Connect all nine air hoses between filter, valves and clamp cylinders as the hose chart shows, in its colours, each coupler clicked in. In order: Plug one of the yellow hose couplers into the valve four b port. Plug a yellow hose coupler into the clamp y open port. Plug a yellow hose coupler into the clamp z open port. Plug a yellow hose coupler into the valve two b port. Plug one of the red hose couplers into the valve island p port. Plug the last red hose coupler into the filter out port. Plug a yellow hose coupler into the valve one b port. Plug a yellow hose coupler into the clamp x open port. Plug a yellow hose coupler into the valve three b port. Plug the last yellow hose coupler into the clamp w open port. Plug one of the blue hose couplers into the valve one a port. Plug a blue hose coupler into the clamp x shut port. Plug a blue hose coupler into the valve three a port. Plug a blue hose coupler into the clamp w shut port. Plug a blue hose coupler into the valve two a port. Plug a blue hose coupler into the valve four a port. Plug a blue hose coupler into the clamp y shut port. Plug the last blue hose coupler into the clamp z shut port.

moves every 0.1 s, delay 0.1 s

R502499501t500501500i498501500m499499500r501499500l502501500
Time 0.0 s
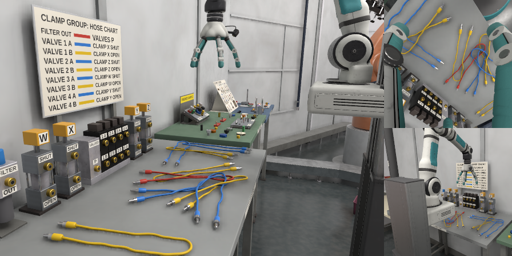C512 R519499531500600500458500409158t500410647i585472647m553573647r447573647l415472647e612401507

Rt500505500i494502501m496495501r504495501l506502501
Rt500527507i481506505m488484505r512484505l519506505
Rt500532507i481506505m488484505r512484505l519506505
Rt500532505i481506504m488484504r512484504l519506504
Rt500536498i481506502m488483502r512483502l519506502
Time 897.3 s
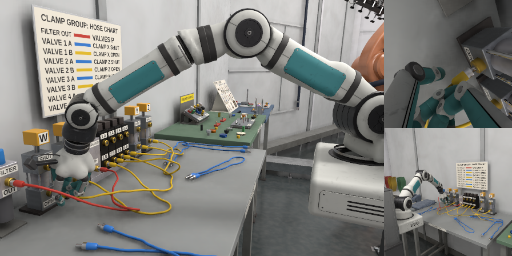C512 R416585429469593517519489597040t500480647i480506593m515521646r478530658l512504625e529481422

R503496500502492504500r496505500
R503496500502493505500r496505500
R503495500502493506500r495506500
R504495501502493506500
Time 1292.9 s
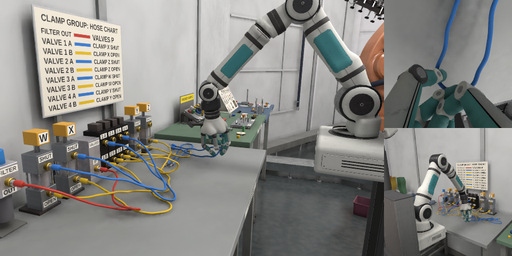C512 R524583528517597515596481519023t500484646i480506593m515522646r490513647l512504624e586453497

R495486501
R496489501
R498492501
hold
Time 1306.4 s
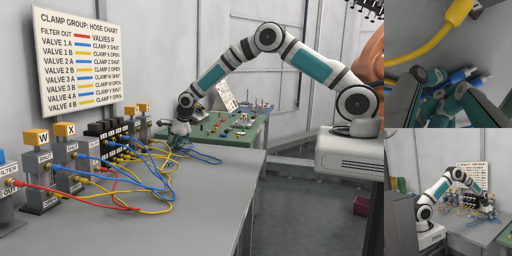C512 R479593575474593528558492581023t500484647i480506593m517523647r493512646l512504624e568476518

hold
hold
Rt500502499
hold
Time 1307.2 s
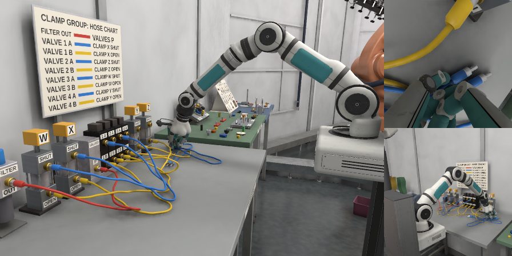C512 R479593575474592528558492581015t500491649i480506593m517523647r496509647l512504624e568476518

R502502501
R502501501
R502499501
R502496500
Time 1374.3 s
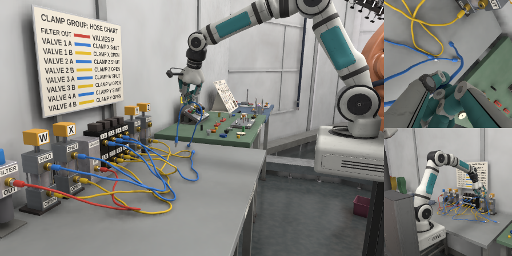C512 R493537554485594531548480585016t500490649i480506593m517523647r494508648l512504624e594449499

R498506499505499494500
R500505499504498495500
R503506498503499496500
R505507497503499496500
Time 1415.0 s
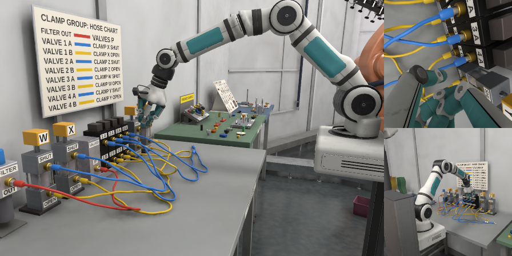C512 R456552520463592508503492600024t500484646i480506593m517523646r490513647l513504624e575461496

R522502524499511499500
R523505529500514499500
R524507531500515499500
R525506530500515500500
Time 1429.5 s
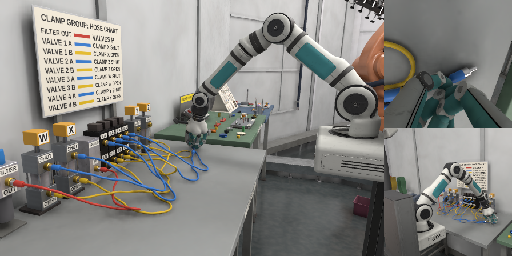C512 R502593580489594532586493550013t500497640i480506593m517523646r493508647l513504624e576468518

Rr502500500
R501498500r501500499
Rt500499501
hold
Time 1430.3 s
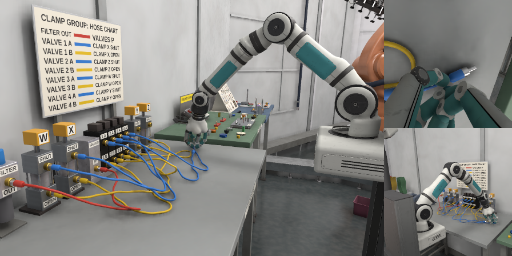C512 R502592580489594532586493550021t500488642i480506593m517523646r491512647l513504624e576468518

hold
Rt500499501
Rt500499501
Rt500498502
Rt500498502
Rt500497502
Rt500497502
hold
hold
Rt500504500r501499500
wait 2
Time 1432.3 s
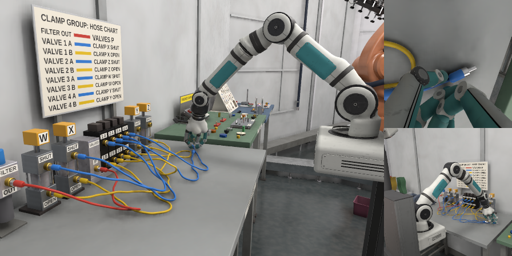C512 R502592580489594532586493550022t500486646i480506593m517523646r491511647l513504624e576468518

R500500501494501500500
R500500501494502500500
R500500500495501500500
R501500500497500500500
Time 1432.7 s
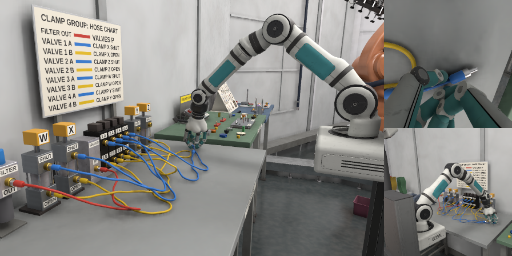C512 R501593580490596525587497549022t500486646i480506593m517523646r491511647l513504624e576470521

R501500500498500500500
R501500500
hold
hold
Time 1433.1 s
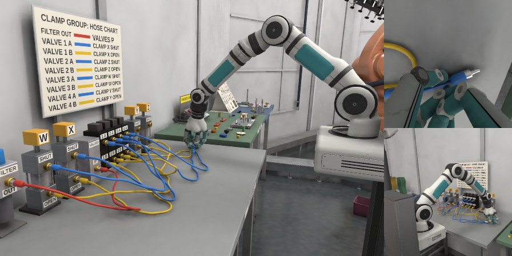C512 R501593580490597522587498549022t500486646i480506593m517523646r492511647l513504624e576470521

R501500501501500498500r500501500
R500500501501500497500
Rr500502500
Rr500501500
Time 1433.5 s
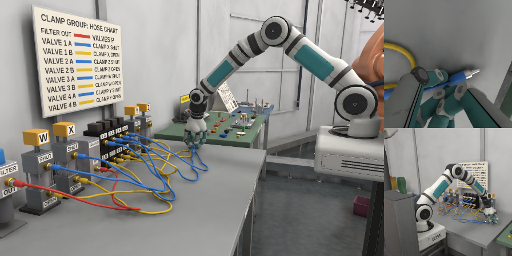C512 R501593580492597523587495549022t500486646i480506593m517523646r492512647l513504624e575471521

hold
hold
Rt500506500r502496500
hold
Rr503494500
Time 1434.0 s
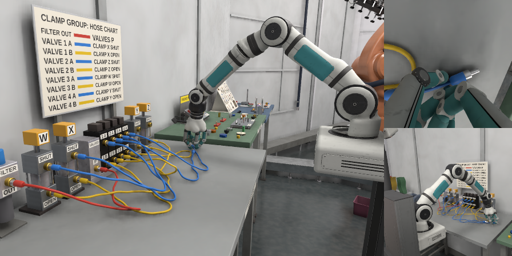C512 R501593580492597523587495549019t500489647i480506593m517523646r493511647l513504624e575471521

Rr503494499
Rr503493499
Rt500504498
Rt500511493r501498498
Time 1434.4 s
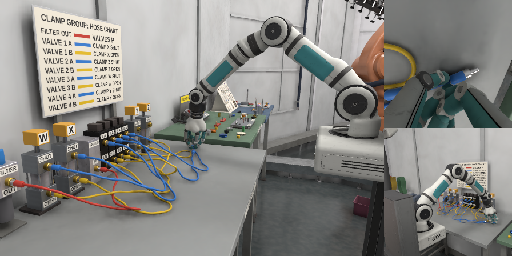C512 R501593580492597523587495549016t500489648i480506593m517523646r495506648l513504624e575471521

Rt500512492r499502499
Rt500513492r496507501
Rt500509494r496507501
Rt500502499r496504500
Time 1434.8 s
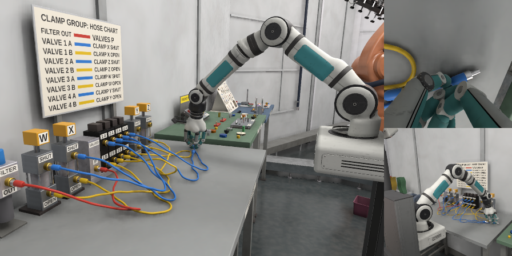C512 R501593580492597523587495549014t500497643i480506593m517523646r493512647l513504624e575471521

R502500500t500497502r498498499
Rr500493499
Rr501491499
Rr503492499
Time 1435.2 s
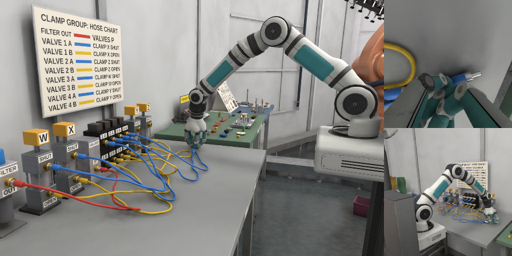C512 R501593580492597523587495549014t500496644i480506593m517523646r492509647l513504624e575471521

Rr504494499
Rr506495498
Rr507497497
Rt500487502r500503499
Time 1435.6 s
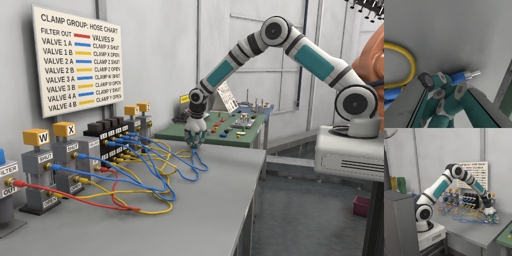C512 R501593580492597523587495549013t500494645i480506593m517523646r493506648l513504624e575471521

Rr497508501
Rt500490501r496507501
Rt500500498r495505501
Rr493506501
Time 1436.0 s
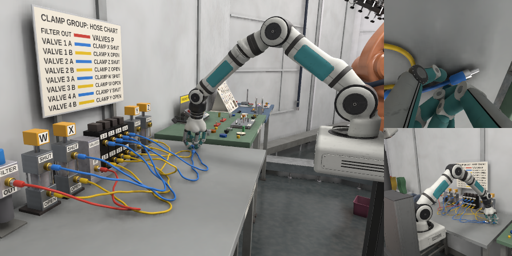C512 R501593580492597523587495549023t500483646i480506593m517523646r493510647l513504624e575471521

Rt500501499r492506502
Rr492506503
Rr494504504
Rt500498501r498499502
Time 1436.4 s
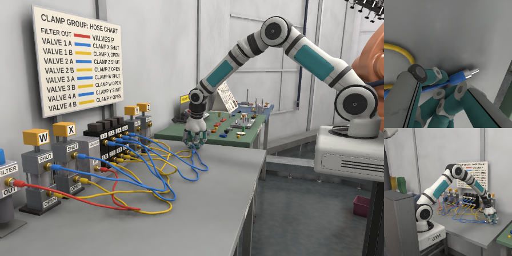C512 R501593580492597523587495549025t500485645i480506593m517523646r488513647l513504624e575471521

Rt500497502r502495501
Rr504494500
Rr505494499
Rr504497499
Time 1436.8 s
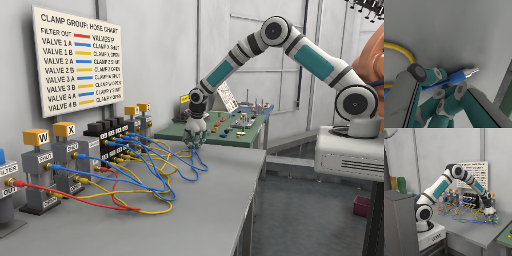C512 R501593580493597523587495549022t500482646i480506593m517523646r492507647l513504624e575471521

Rr500503500
R501498500r500503500
hold
Rt500501499r499502500
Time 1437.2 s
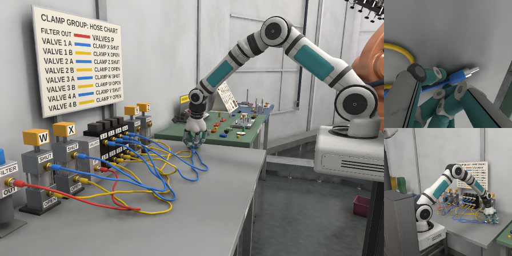C512 R501593580492597523587495549022t500482646i480506593m517523646r493509647l513504624e575471521

Rt500502498r498502500
hold
Rt500501500r498502500
Rt500502501r502498500
Rr502498500
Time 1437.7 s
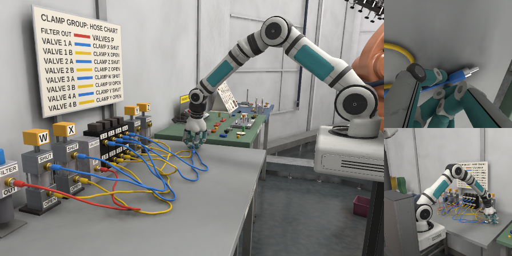C512 R501593580492597523587495549023t500484645i480506593m517523646r492511647l513504624e575471521

Rt500502501
Rt500502501r502498500
Rt500502501r502498500
Rt500502501r502498499
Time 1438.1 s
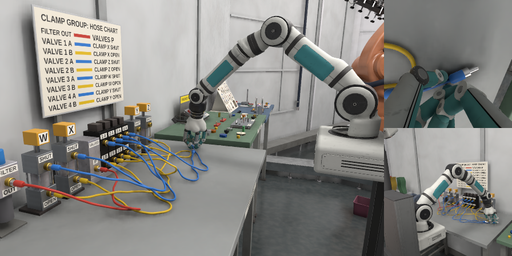C512 R501593580492597523587495549019t500486647i480506593m517523646r494509647l513504624e575471521

Rt500503500r502497498
Rt500506498
Rt500508496r501498499
Rt500506497
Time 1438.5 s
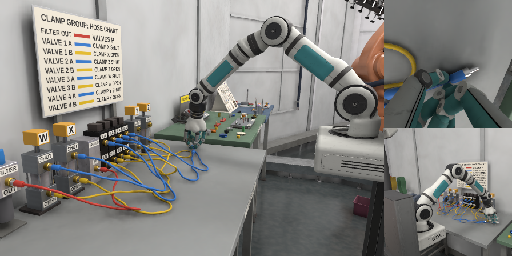C512 R501593580492597523587495549016t500489647i480506593m517523646r496507646l513504624e575471521

hold
hold
hold
R501498500
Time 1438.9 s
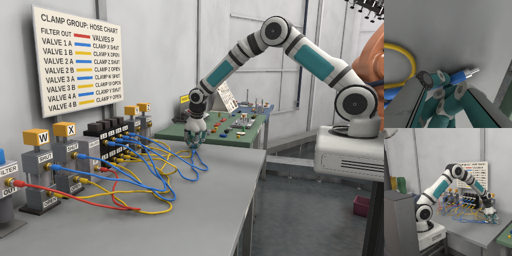C512 R501593580492597523587495549015t500491646i480506593m517523646r496508646l513504624e575471521

R502497500
R502496500
R502496501
R502496501
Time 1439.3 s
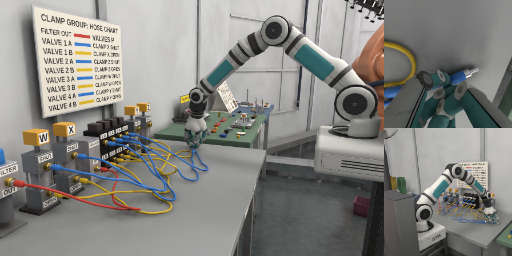C512 R502592580492597523587495549015t500491646i480506593m517523646r495508647l513504624e575470521

R503495500
R503495500
R502496500
hold
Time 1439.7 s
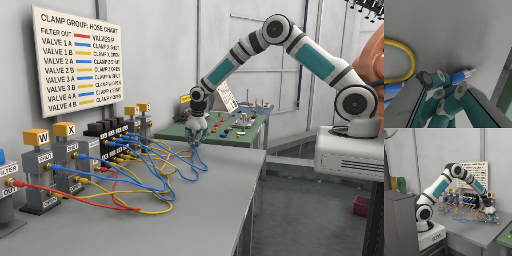C512 R502591580492597523587495549015t500491646i480506593m517523646r495508647l513504624e576469520

hold
hold
hold
R501497500
R501495500501500501500
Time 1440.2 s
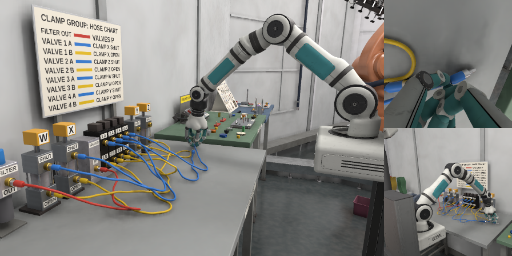C512 R502590580492597523587495549015t500491646i480506593m517523646r495508647l513504624e576469520

R502493499502500501500
R502492497502500501500
R500493495502499501500
R499494493501498501500
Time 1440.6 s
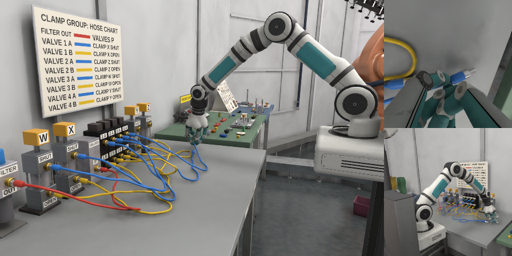C512 R502588579491596525587495549015t500491646i480506593m517523646r495508647l513504624e578467518

R497495490501498501500
R496496487501497501500
R495496486501497500500
R495497487501497500500
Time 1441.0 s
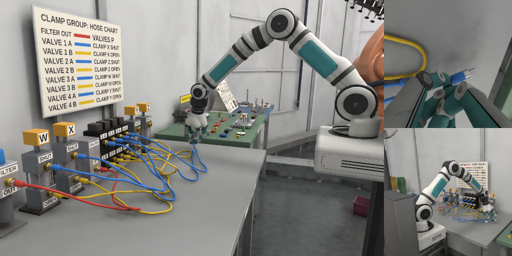C512 R500586575489596527585495552015t500491646i480506593m517523646r495508647l513504624e578465516

R494499488501497500500
R494500488500497500500
R493500488500496501500
R492499488501496501500
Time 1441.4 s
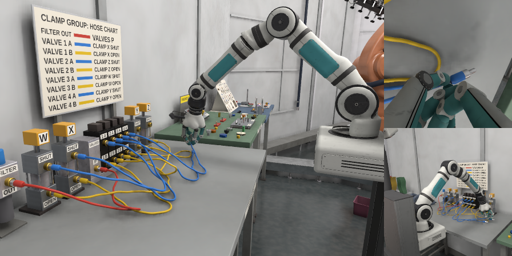C512 R497586569488596527583495556015t500491646i480506593m517523646r495508647l513504624e577465513

R492499489501497500500
R493499490500497500500
R493501493500496501500
R494501497500497501500
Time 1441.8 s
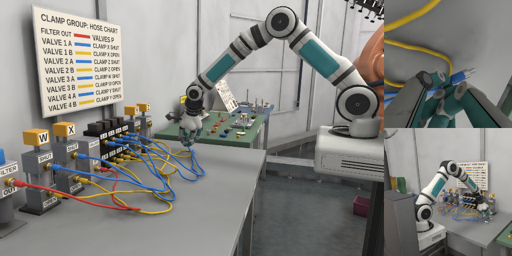C512 R493586564486595527579495561015t500491646i480506593m517523646r495508647l513504624e575465511

R496501499500498500500
R498501500500498500500
hold
hold
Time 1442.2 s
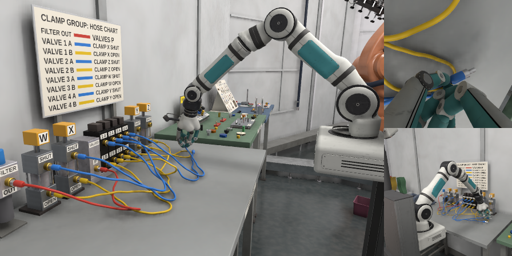C512 R491587564485595527577495563015t500491646i480506593m517523646r495508647l513504624e575466511

hold
R501500500t500503499
R501501500
R500502500
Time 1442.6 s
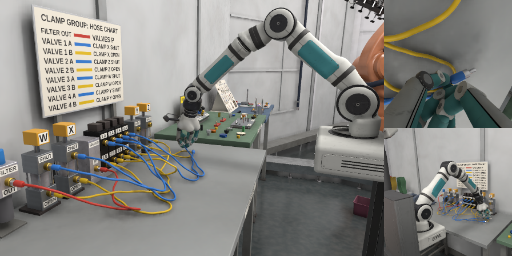C512 R491587564485595527577495563015t500491646i480506593m517523646r495508647l513504624e575466512

R500502500
R501502501
R501503501
R500503501
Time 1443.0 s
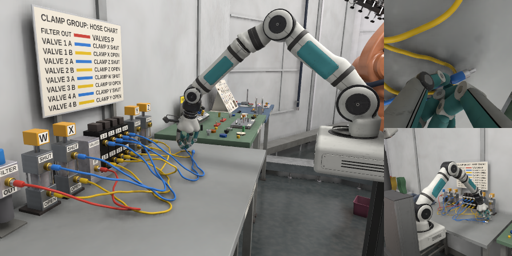C512 R491589564485595527577495563015t500491647i480506593m517523646r495508647l513504624e574467512

R500503500
R501502500
R501501500
R501500501
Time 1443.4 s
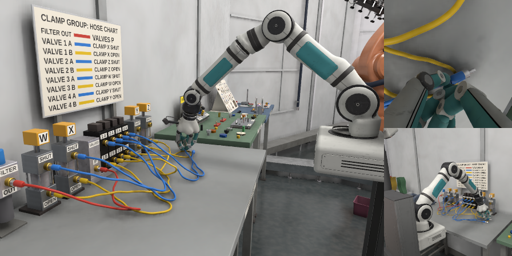C512 R491590564485595527577495563015t500491647i480506593m517523646r495508647l513504624e573468512

hold
hold
hold
Rt500492501r495505500
hold
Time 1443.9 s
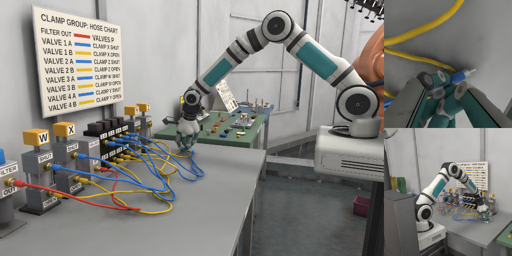C512 R490590564484595527577495563016t500490647i480506593m517523646r495509647l513504624e573468512

Rt500494500
Rt500500497
Rt500502497
hold
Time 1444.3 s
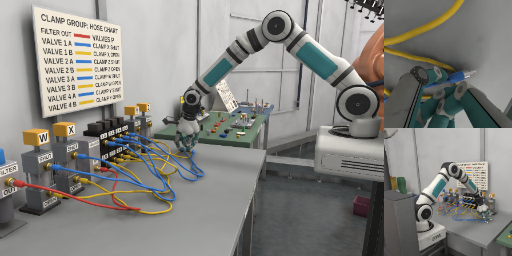C512 R490590564484595527577495563023t500486645i480506593m517523646r491513647l513504624e573468512

hold
Rt500499501
Rt500498502
Rt500497502
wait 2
R501500500501501500500
R501501499502503500500
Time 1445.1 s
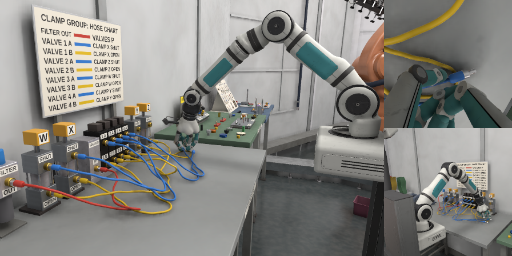C512 R490590564485595527577495563025t500484646i480506593m517523646r491513647l513504624e573468512

R501501498502504501500
R501501499502504501500
R500500499503504501500
R500501499503504501500
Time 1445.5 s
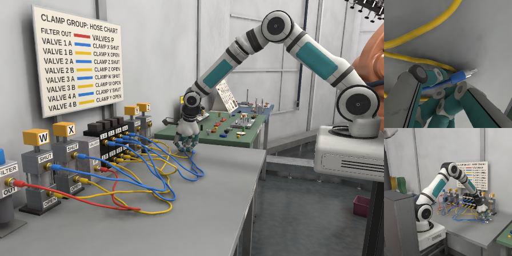C512 R490591564486594531581493558025t500483646i480506593m517523646r491513647l513504624e572468511

R501501499503504500500
R502501500502504500500
R501500500
hold
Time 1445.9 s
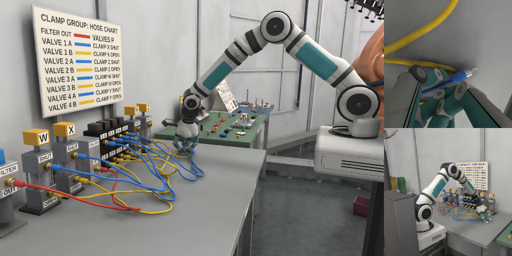C512 R490592563487593535584492553025t500483646i480506593m517523646r491513647l513504624e571469510

hold
R501499501
R501499502
hold
hold
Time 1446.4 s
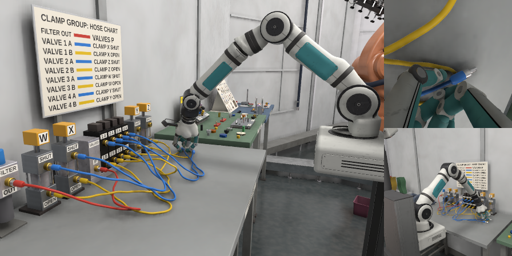C512 R490592564487593535584492553025t500483646i480506593m517523646r491513647l513504624e571469510

hold
Rt500509500r505493499
hold
Rt500507500r505493498
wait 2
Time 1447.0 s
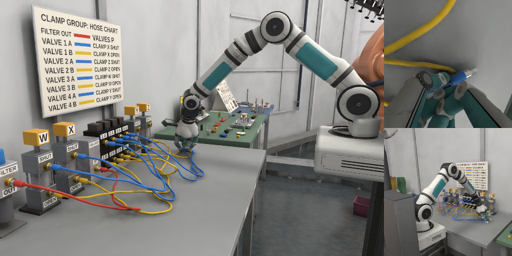C512 R490592564487593535584492553017t500490647i480506593m517523646r494509647l513504624e571469510

hold
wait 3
R501497501
R501496501
R501495500
